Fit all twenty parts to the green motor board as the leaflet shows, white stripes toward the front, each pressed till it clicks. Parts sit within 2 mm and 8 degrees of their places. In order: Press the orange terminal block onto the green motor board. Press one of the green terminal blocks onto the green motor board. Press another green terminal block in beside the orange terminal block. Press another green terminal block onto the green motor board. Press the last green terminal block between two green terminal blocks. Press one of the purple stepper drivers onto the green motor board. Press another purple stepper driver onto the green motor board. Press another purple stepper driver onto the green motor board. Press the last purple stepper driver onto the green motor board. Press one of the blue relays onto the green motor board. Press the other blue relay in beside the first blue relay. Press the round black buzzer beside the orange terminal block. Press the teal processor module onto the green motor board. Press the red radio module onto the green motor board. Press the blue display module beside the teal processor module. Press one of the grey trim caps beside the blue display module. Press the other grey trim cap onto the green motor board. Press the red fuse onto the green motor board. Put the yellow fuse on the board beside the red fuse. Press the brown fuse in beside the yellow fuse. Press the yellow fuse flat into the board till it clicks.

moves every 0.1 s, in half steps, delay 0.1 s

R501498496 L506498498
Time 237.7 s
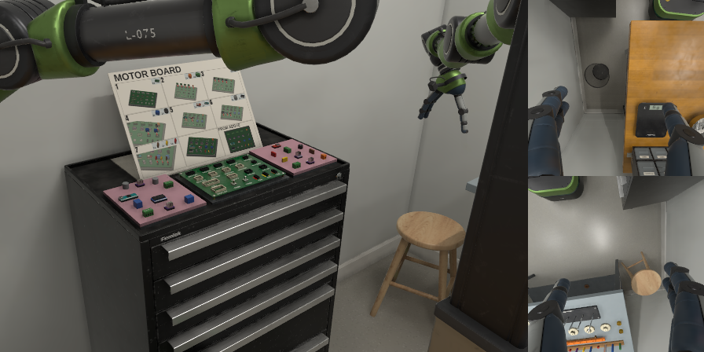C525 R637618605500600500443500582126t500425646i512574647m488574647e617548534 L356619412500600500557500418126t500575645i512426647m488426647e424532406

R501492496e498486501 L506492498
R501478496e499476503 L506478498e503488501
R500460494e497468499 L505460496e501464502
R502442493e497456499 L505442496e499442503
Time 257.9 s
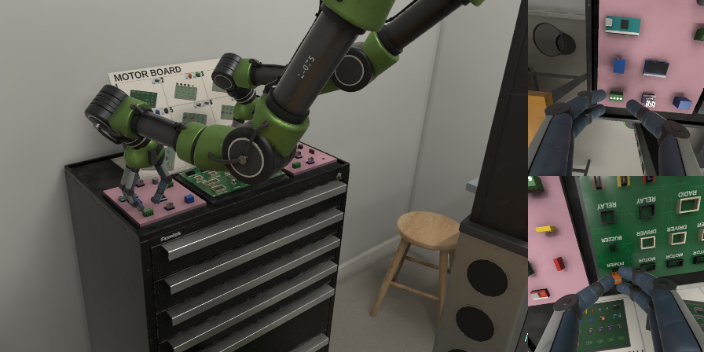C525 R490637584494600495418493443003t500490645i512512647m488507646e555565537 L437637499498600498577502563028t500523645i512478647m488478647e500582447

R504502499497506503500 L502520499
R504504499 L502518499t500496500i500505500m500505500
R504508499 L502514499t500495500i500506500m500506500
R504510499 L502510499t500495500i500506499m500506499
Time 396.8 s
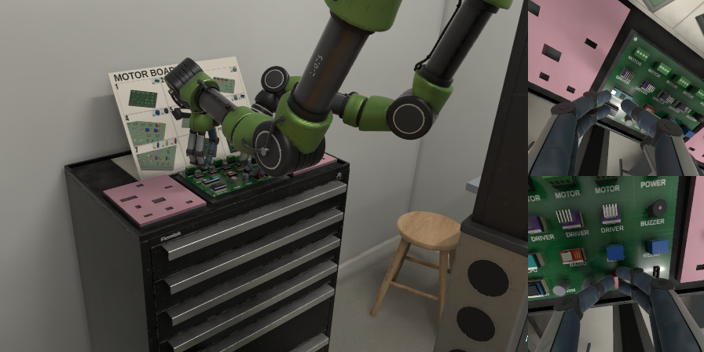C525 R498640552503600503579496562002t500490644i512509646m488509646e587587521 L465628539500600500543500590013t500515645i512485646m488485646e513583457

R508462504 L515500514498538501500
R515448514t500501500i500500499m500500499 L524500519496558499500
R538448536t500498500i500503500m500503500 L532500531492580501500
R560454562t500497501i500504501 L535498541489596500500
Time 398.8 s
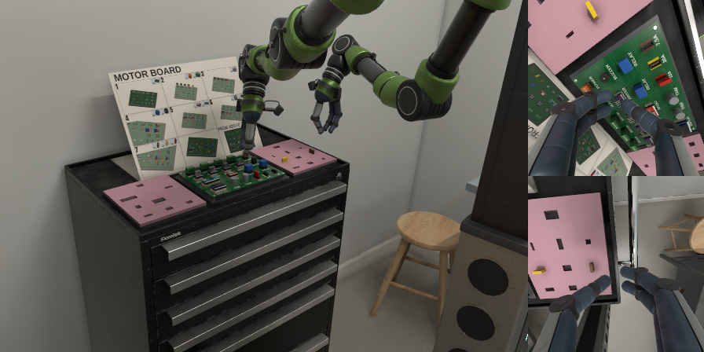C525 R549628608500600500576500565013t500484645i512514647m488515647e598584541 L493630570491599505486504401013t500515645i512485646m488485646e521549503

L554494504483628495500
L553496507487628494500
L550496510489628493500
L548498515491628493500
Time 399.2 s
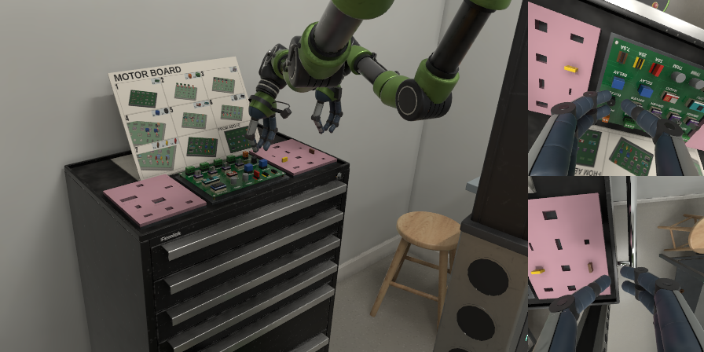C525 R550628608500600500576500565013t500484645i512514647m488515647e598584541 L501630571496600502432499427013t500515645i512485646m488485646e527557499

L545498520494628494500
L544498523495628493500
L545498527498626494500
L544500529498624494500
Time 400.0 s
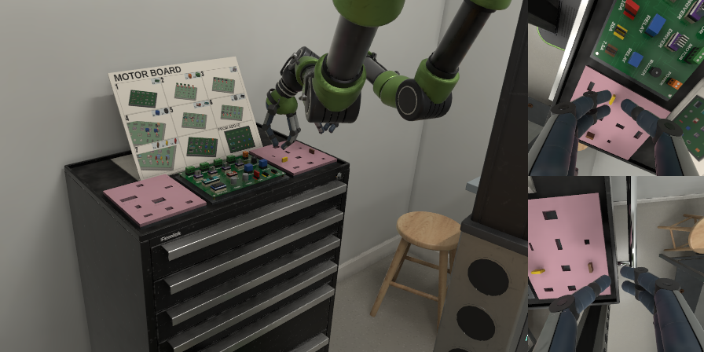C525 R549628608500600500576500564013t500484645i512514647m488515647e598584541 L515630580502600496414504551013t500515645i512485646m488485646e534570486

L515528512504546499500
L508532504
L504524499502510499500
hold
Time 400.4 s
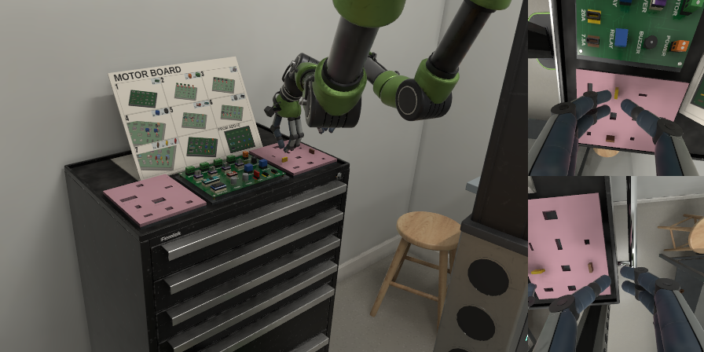C525 R549628608500600500576500564013t500484645i512514647m488515647e598584541 L519634583502600497435503576013t500515645i512485646m488485646e534571485

hold
hold
hold
hold
hold
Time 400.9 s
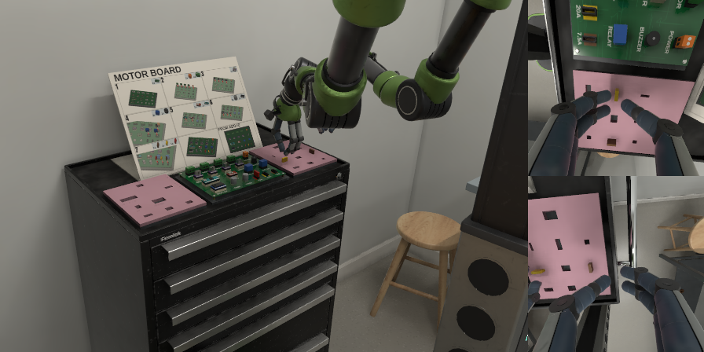C525 R549628608500600500576500564013t500484645i512514647m488515647e598584541 L519636583502600497436503577013t500515645i512485646m488485646e534571484

R499498496 L499498496
hold
hold
L499498496
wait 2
L499506496
L498514494
L498520494
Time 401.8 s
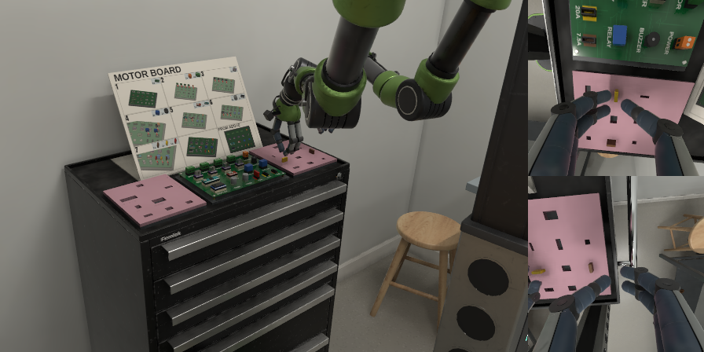C525 R549628608500600500576500564013t500484645i512514647m488515647e598584541 L518637583502600497436503577013t500515645i512485646m488485646e534571484

L500522494
L501520496
L501518496t500497500i500503500m500503500
L501514497t500496500i500504500m500504500
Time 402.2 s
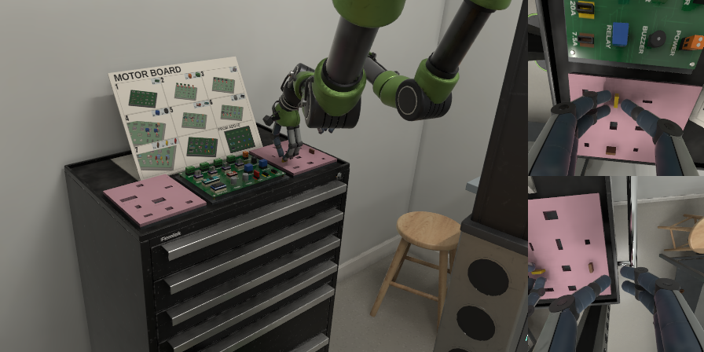C525 R549628608500600500576500564013t500484645i512514647m488515647e598584541 L518640582502600497436503577012t500515645i512486646m488486646e534571484

Lt500496500m500504500
L499504498t500496500i500504500m500504500
Lt500496500i500504500m500504500
Lt500496500i500504500m500505500
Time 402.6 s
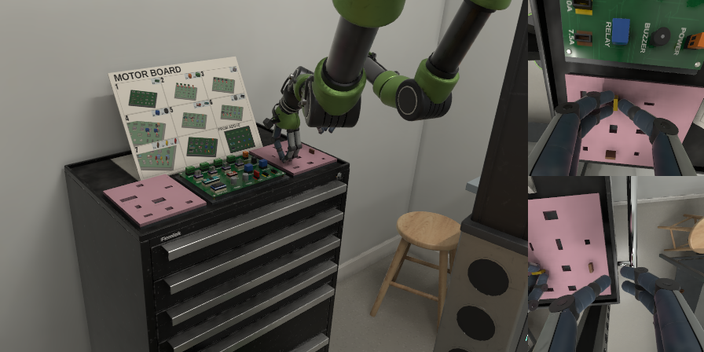C525 R549628608500600500576500564013t500484645i512514647m488515647e598584541 L518642582502600497436503577004t500511645i512489646m488490646e534571485

Lt500499499i500501499m500501499
L501500496t500495497i500504498m500504498
Lt500491496i500507497m500507497
Lt500490496i500507497m500507497
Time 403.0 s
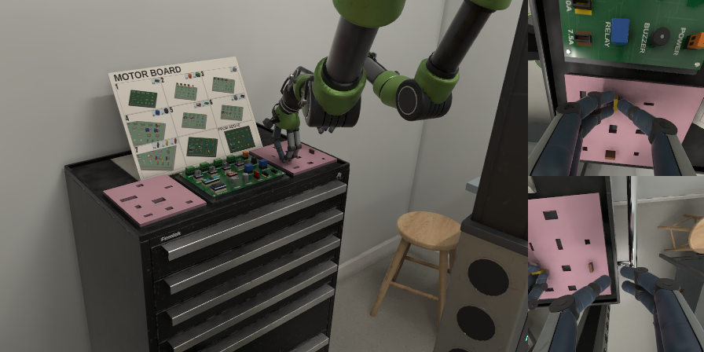C525 R549628608500600500576500564013t500484645i512514647m488515647e598584541 L518642582502600497436503577002t500510645i512490646m488491646e534571485

Li500507497m500507497
R499498496 L501496496i500508497
R492500490 L501490496500504500500
R483502483 L499480496500508500500
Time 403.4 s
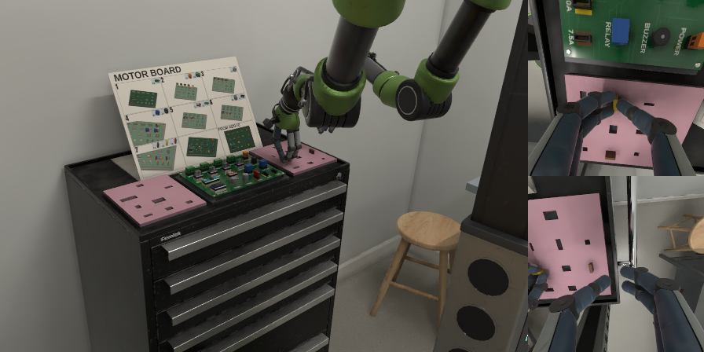C525 R549628608500600500576500564013t500484645i512514647m488515647e598584541 L518641582502600497437503577001t500509645i512491646m488491646e534571484

R468506469501500497500 L498462494500504500500
R456510458503500497500 L497446491500494500500
R451520456505500496500 L490440478500472500500
R456528460 L484444465500448500500
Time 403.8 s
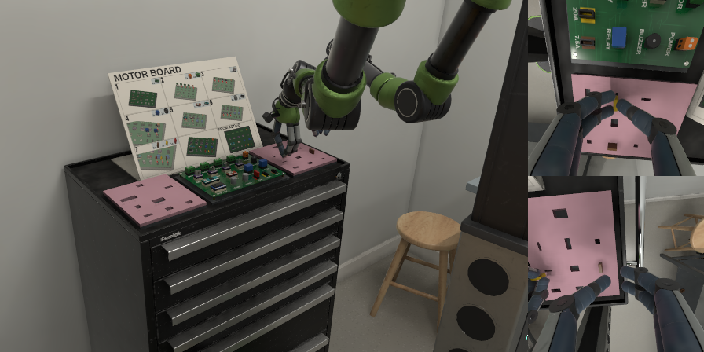C525 R543630603502600501576498565013t500484645i512514647m488515647e596585538 L518635581502600497435503576001t500509645i512491646m488491646e534573483

R471532472 L477462451500424500500
R485532482 L471476442500406500500
R495522491 L469490435500394500500
R499512496500500500500 L466494433500390500500
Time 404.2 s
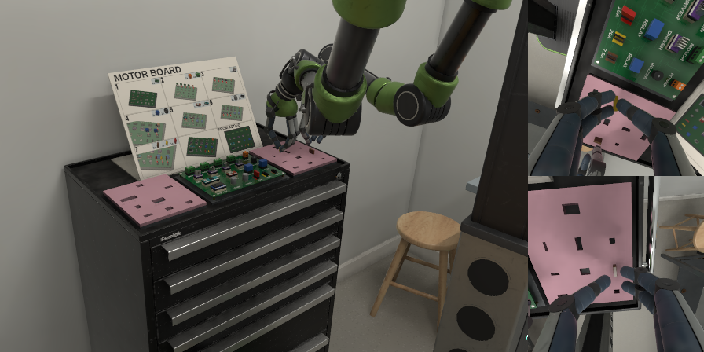C525 R540634600502600502576497564013t500484645i512514647m488515647e596585536 L514630575503600498412504547001t500509645i512491646m488491646e534574481

L466496431498388501500
L466498431498388501500
L466502433498392501500
L468508437498398501500
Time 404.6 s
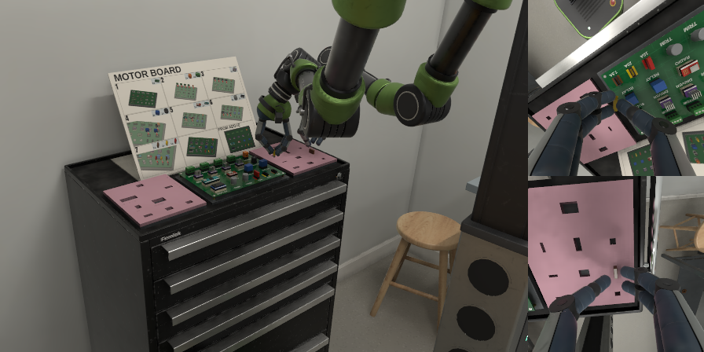C525 R539636600503600502576497564013t500484645i512514647m488515647e596585536 L509630565504600501401504488001t500509645i512491646m488491646e533575480

L473518446498416501500
L479526459498434501500
L488532472498458501500
L494532483
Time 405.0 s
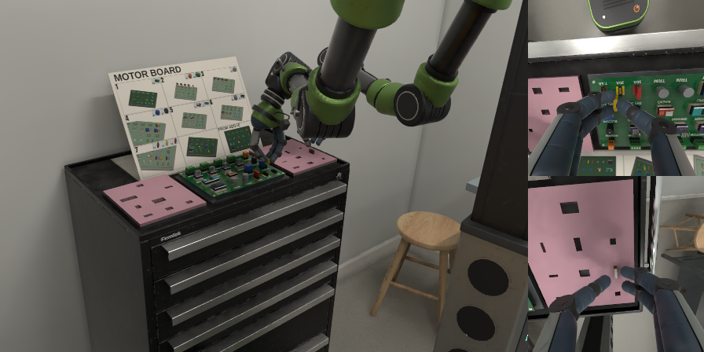C525 R539636600503600502576497564013t500484645i512514647m488515647e596585536 L505633557503600502417504444001t500509645i512491646m488491646e530575479

L499524492
L499514496
hold
hold
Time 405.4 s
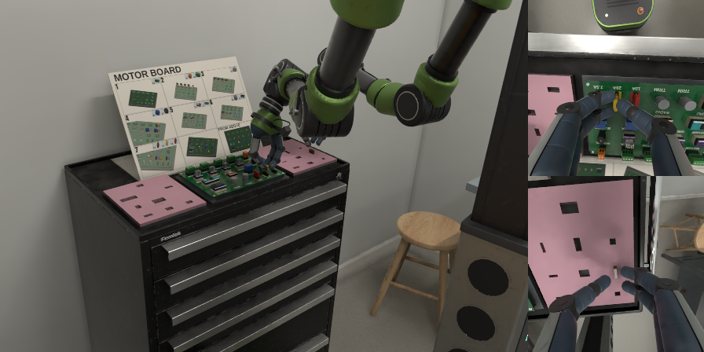C525 R539636600502600502576497564013t500484645i512514647m488515647e596585536 L504637556503600502419503441001t500509645i512491646m488491646e530574480

hold
L501498496
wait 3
R501504497 L501498496501502497500
R501512497 L501500496504502494500
R501518497
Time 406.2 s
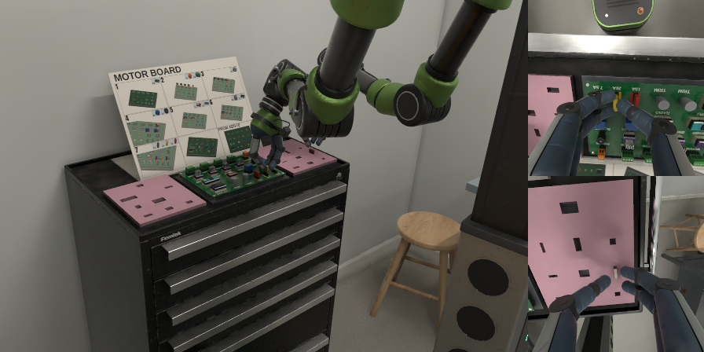C525 R540636600503600502576497564013t500484645i512514647m488515647e596585536 L505637556504600502419505441001t500509645i512491646m488491646e530575479

R501522496 L501502496
R501520496 L501504496
R501518496t500504500i500496500m500496500 L501506496
R499514498i500495500m500495500 L499508496
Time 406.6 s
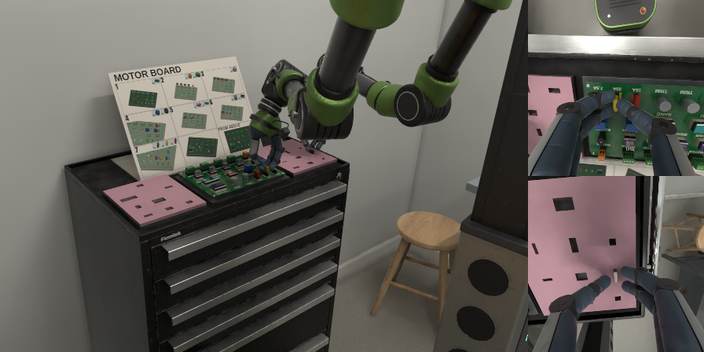C525 R540640600503600502576497564012t500485645i512514647m488514647e596586536 L505637556505600504419506442001t500509645i512491646m488491646e530575478

R499510498t500504500i500495500m500495500 L499510496
Rt500505500i500495500m500495500 L499514496
Ri500495500m500495500 L501518496
Rt500501500i500499500m500499500 L501518496
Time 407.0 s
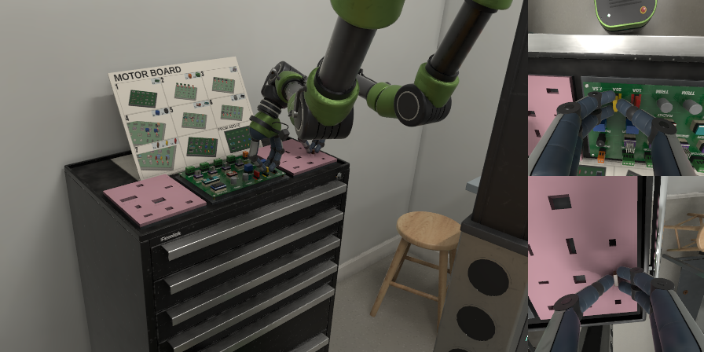C525 R540641600503600502576497564003t500489646i512509647m488510647e596585536 L504638556505600504419507442000t500508644i512491646m488491646e529575479

Rt500504498i500496498m500497498
Rt500508496i500494497m500494497 Lt500493497m500509496
Rt500510495i500491496m500491496
hold
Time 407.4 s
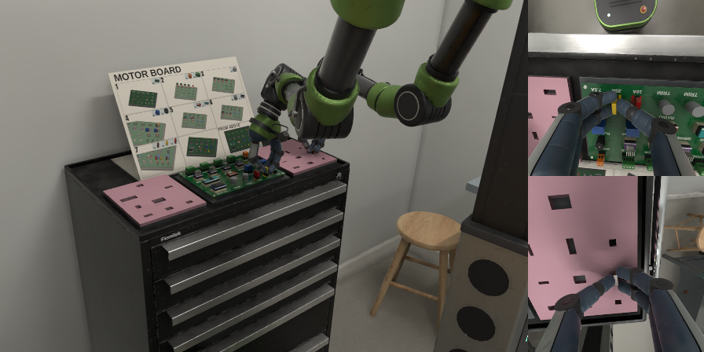C525 R540641600503600502576497564001t500490645i512508647m488509647e596585536 L504639556505600504419507442000t500508644i512493645m488491646e529575479

hold
L501502496
L501498496
L501492496
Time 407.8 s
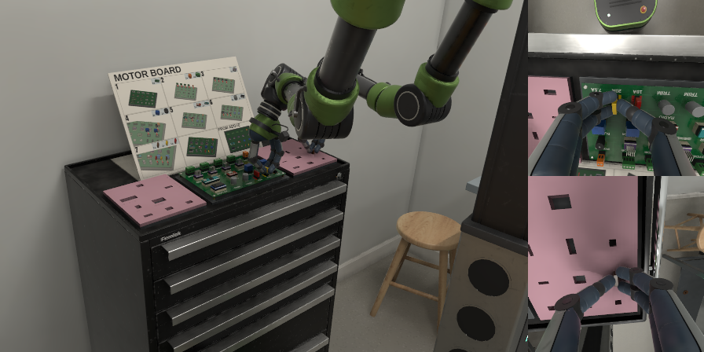C525 R539641600503600502576497564001t500491645i512508647m488509646e596585536 L504639556505600504419507442000t500508644i512493645m488491646e529575479

L501488496
L501488496501502502500
L501490496
L501492496501502504500
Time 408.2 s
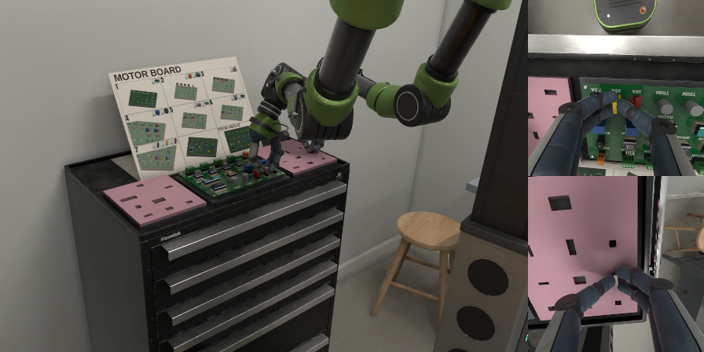C525 R539641600503600502576497564001t500491645i512508647m488509646e596586536 L504639556505600503419506442000t500508644i512493645m488491646e530576478

Li500504498
Lt500495498i500502499m500507497
Lt500497499i500501500m500505498
hold
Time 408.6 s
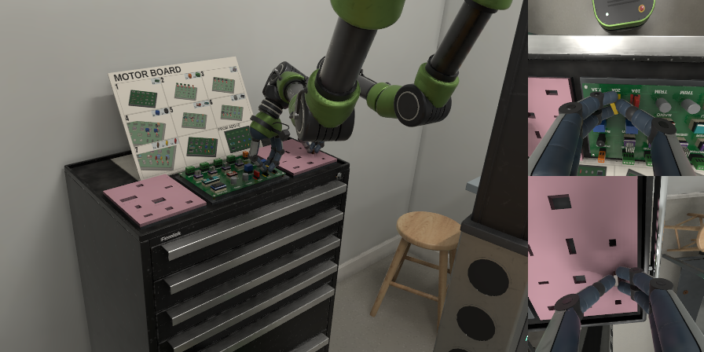C525 R540641600503600502576497564001t500491645i512508647m488509646e596586536 L504638555504600504418505443000t500508644i512494645m488492646e530576478

hold
Lt500496499i500502499
hold
hold
L499498498494540496500
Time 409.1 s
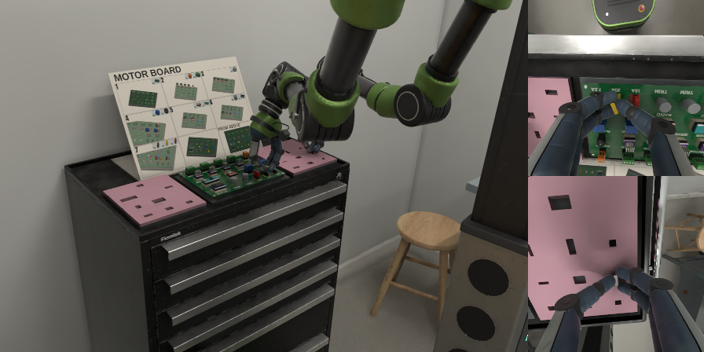C525 R539641600503600502576497564001t500491645i512508647m488509646e596586536 L504638555504600504418505443000t500508645i512493645m488492646e530576478

L497498499490576491500
L497500499490574491500
L497500497494548496500
L499504496
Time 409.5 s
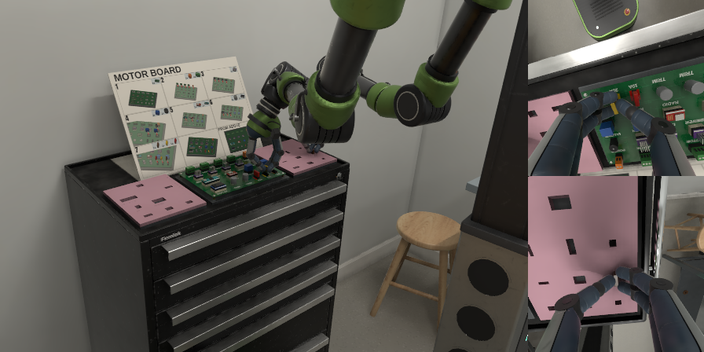C525 R539641600503600502576497564001t500491645i512508647m488509646e596586536 L504638556508600498405507470000t500508645i512493645m488492646e530577477

L501506496
L501508496
L501512496
L501516496
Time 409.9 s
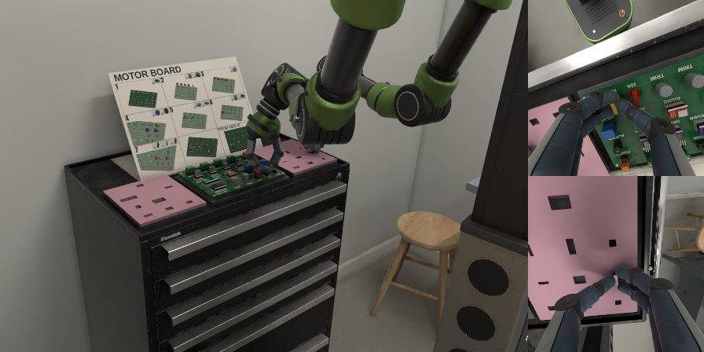C525 R539641600502600502576497564001t500491645i512508647m488509646e596585536 L504639556508600497403507476000t500508645i512493645m488492645e530577476

L501520496t500494498i500504499m500507498
Lt500493497m500508497
L501508497i500504499
hold
